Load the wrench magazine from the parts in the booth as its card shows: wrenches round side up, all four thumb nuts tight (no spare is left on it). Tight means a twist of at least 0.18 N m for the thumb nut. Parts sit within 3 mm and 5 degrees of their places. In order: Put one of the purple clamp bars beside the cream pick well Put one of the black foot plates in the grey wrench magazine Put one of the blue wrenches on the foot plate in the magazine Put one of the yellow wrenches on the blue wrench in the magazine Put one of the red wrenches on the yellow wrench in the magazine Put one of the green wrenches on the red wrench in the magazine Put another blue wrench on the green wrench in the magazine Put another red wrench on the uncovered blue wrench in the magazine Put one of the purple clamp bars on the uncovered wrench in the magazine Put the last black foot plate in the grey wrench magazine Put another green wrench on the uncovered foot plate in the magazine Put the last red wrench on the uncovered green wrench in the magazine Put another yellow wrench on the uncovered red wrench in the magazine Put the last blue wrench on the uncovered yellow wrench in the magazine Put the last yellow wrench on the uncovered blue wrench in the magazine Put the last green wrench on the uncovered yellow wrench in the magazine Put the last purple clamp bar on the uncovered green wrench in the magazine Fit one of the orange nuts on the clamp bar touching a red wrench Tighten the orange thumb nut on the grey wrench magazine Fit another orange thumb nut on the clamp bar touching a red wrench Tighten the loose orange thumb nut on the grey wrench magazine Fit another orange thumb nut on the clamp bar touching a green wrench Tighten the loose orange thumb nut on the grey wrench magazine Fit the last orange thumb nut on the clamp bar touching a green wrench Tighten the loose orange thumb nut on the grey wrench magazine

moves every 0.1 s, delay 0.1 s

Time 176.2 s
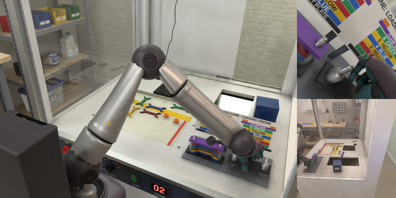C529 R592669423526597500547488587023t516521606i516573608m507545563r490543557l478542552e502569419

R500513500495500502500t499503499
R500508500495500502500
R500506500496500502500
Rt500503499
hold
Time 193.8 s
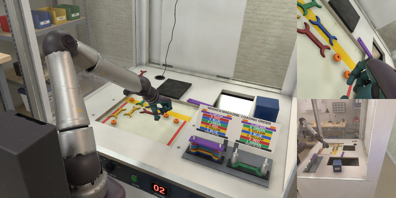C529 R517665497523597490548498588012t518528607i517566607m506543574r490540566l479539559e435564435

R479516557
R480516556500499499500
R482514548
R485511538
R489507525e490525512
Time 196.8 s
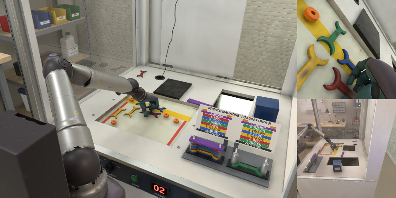C529 R505682529524597491547497588008t517530606i518563607m506543574r490540566l479539559e424592456

Ri501496501
R501501498i501496501
Rt501502501i501496501
R500500498t501499500i500499500
R500497498t501503498i500497498m500500498r500500498l500500499
R500493498t501506496i501494496m500500497r500500497l500500497
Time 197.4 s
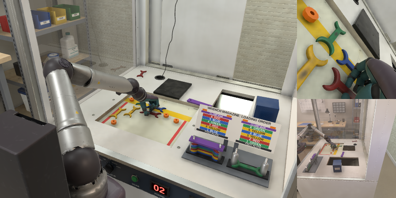C529 R506681529524597491547496588003t517533606i519559608m506543574r490540566l479539559e424592456

R500486499t501508496i501493496m500500497l501500497
R500479499t500506498i501494498m500500497r500500497
R500475499t499504499i500496499m500500497r500500497l501501498e493496495
R501480499m500500497l500500498e494499497
R500489499t500504498m500500497r500500497l500500498e496501499
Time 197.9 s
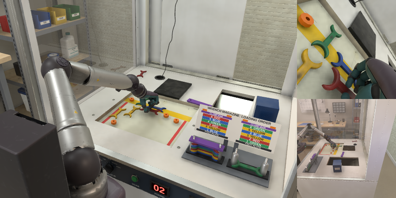C529 R506676529524597491547497588003t518533606i519559608m506544570r490540562l479539556e422590454

Rm500500497l500500498e499501500
hold
Rm500501497r499501498l500501498
hold
R503497493
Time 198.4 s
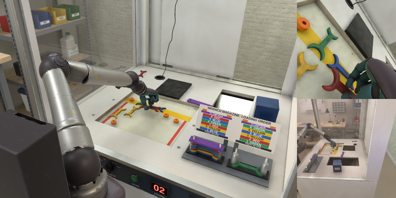C529 R505673529524597490547497588003t517533606i518559608m506544565r490541559l479540553e422590453

R507495483r500501499l500501499
R513490469
R518486456
R521484446
R522482441
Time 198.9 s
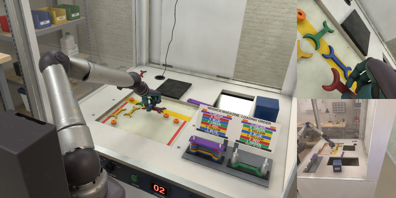C529 R509670521524597491547497588003t517533606i518559608m506545564r490542557l478541551e424582449

R521481440
R522480440501501501500e526459460
R522481440e527462458
R523482439
R522482439i501495497r500501499
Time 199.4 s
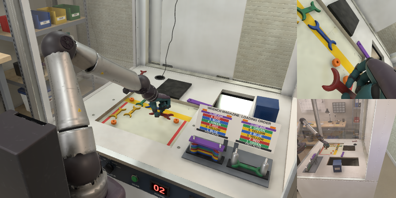C529 R518662495524597492548496588003t517533606i518559608m506545564r490542557l478541551e436562432

R521482439
R523482440
R526484441i501496498
R532485444
R538487447e521492472
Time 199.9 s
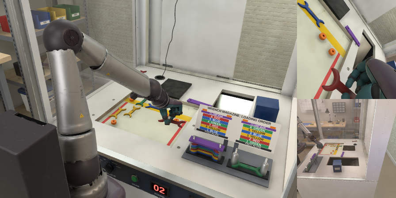C529 R529654467524597492548496588003t517533606i518559608m506545564r490543556l478541551e449549407

R545490452500500500500e520497490
R551494458e522502509
R555496463e526507523
R557499465501501500500e532510531
R558500466t501505498i501494497e537514533
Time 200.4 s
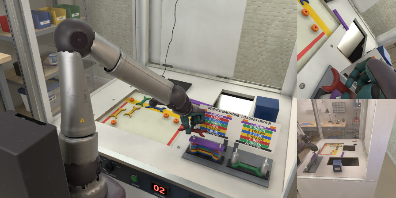C529 R547651449523597492548496588003t517533606i519559608m506545564r490543556l478541551e457549407

R559501466t501506497m500500499
R559500467t500507497i501493496
R558500466t500508496i501492496
R556500467501500500500t501509495i502491495
R554502468i502491495e550524511
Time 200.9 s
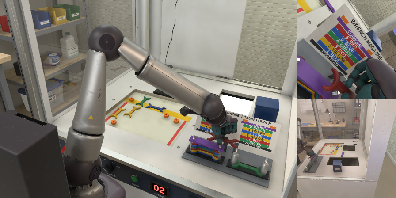C529 R572651435523597492549495587003t517533606i518559608m506545563r490543556l478541551e475556419

R547504472t501510495i502490495e545523508
R537506478
R524505486
R512502492
R504500497t501507497i501493496m500501500
